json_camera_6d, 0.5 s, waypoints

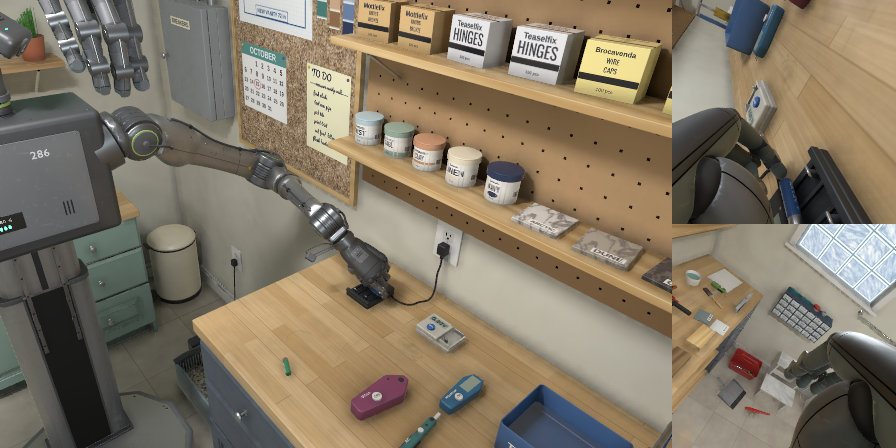R -254 -180 574, -4 86 51, 65 41 -64, 114, tips 18 -13 147, 25 124 148, 5 125 149, -15 125 145, -33 123 122. L 109 184 1449, 33 61 72, -65 -40 65, 36, tips 18 -19 148, 18 -93 149, 7 -52 88, -12 -48 79, -26 -47 71. Camera 929, 3 -86 -51
{"right": {"position": [-0.254, -0.180, 0.574], "rotation": [0.760, -0.309, 0.572, 0.649, 0.409, -0.642], "gripper": 0.114, "thumb": [0.018, -0.013, 0.147], "index": [0.025, 0.124, 0.148], "middle": [0.005, 0.125, 0.149], "ring": [-0.015, 0.125, 0.145], "little": [-0.033, 0.123, 0.122]}, "left": {"position": [0.109, 0.184, 1.449], "rotation": [-0.678, 0.684, -0.269, -0.654, -0.395, 0.645], "gripper": 0.036, "thumb": [0.018, -0.019, 0.148], "index": [0.018, -0.093, 0.149], "middle": [0.007, -0.052, 0.088], "ring": [-0.012, -0.048, 0.079], "little": [-0.026, -0.047, 0.071]}}

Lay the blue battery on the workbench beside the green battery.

{"right": {"position": [-0.254, -0.180, 0.574], "rotation": [0.760, -0.309, 0.571, 0.649, 0.408, -0.643], "gripper": 0.114, "thumb": [0.018, -0.013, 0.147], "index": [0.025, 0.124, 0.148], "middle": [0.005, 0.125, 0.149], "ring": [-0.015, 0.125, 0.145], "little": [-0.033, 0.123, 0.122]}, "left": {"position": [0.110, 0.183, 1.449], "rotation": [-0.678, 0.684, -0.269, -0.654, -0.395, 0.645], "gripper": 0.030, "thumb": [0.018, -0.021, 0.148], "index": [0.018, -0.090, 0.150], "middle": [0.007, -0.051, 0.087], "ring": [-0.012, -0.048, 0.078], "little": [-0.025, -0.047, 0.071]}}
